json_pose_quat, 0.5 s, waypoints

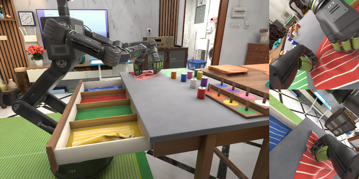R 474 65 753, 0 1 -100, -15 99 1, 0, tips 16 44 121, 20 56 123, 4 57 124, -12 55 122, -28 57 109. L 617 92 769, 1 0 -100, -15 99 -1, 0, tips 16 -43 122, 21 -57 125, 4 -57 124, -13 -53 122, -27 -55 109. Base. Camera 413 -1085 1041, 3 94 -33, 100 -5 -2
{"right": {"position": [0.474, 0.065, 0.753], "rotation": [0.002, -0.075, 0.997, 0.006], "gripper": 0.000, "thumb": [0.016, 0.044, 0.121], "index": [0.020, 0.056, 0.123], "middle": [0.004, 0.057, 0.124], "ring": [-0.012, 0.055, 0.122], "little": [-0.028, 0.057, 0.109]}, "left": {"position": [0.617, 0.092, 0.769], "rotation": [0.003, -0.077, 0.997, -0.003], "gripper": 0.000, "thumb": [0.016, -0.043, 0.122], "index": [0.021, -0.057, 0.125], "middle": [0.004, -0.057, 0.124], "ring": [-0.013, -0.053, 0.122], "little": [-0.027, -0.055, 0.109]}, "base": [0.000, 0.000, 0.000]}

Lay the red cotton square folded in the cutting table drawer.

{"right": {"position": [0.474, 0.059, 0.761], "rotation": [0.001, -0.075, 0.997, 0.012], "gripper": 0.007, "thumb": [0.015, 0.034, 0.123], "index": [0.020, 0.062, 0.125], "middle": [0.004, 0.063, 0.125], "ring": [-0.012, 0.062, 0.122], "little": [-0.028, 0.064, 0.109]}, "left": {"rotation": [0.003, -0.077, 0.997, -0.002], "thumb": [0.016, -0.049, 0.120], "index": [0.021, -0.051, 0.123], "middle": [0.004, -0.055, 0.124], "ring": [-0.013, -0.054, 0.122]}}
